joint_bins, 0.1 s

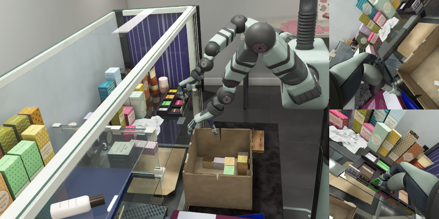R joints 113 30 61 103 46 22 -11, 580 -91 363, 9 25 -96, 99 -9 7, 0, tips 12 33 105, 17 44 106, 3 46 105, -11 39 102. L joints 152 27 14 138 26 22 -9, 436 225 368, 1 0 -100, -100 -1 -1, 81, tips 13 10 103, 18 -89 104, 3 -89 105, -11 -90 102. Torso joints 824. Base. Camera 221 1354 1093, 27 -84 -46, -96 -25 -11

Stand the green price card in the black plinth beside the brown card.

128 128 128 128 128 128 128 0 128 128 128 128 128 128 128 128 128 128 128 128 128 128 128 128 128 128 128 255 128 128 128 128 128 128 128 128 128 128 128 128 128 128 128 128
